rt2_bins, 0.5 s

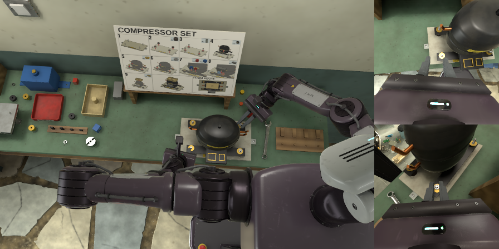R 434 72 59, -49 56 -67, 75 66 0, 12. L 291 305 130, 56 -10 -82, -17 -98 0, 32. Base. Camera -15 275 1339, 32 2 -95, 5 -100 0

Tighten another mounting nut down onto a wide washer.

0 127 127 128 129 129 74 255 128 128 128 128 128 128 180 128 128 128
